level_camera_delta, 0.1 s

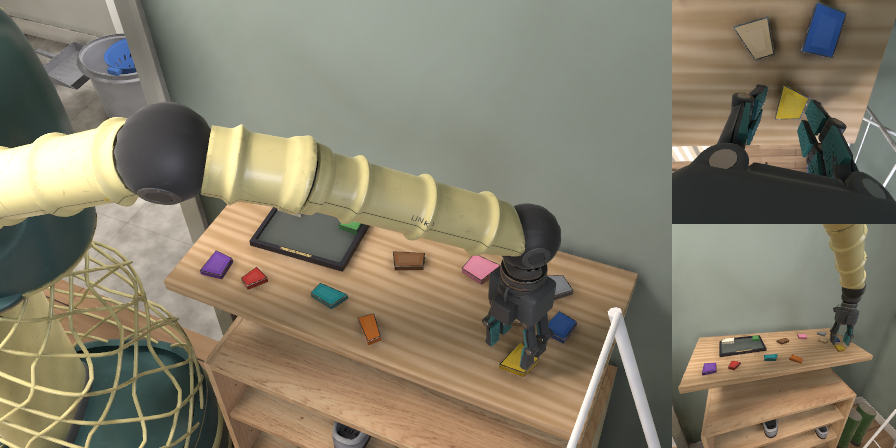R 175 1026 747, -1 100 0, 69 1 -72, 52. Base. Camera 1076, -7 71 70, 100 10 0

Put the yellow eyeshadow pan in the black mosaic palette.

R508504492500496498500 B500500500
